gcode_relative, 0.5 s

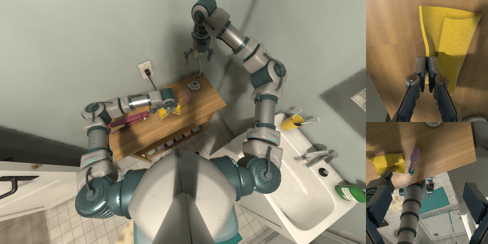R 553 -152 1155, 0 0 -100, 0 -100 0, 96. L 436 20 870, 7 2 -100, 97 23 7, 3. Base. Head -8 69. Camera 58 -9 1667, 35 -5 -93, -14 -99 0

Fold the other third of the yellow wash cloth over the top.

T2 G91 G1 X8.6 Y2.5 Z7.6 A-1.4 B7.3 C-0.7 S4.9
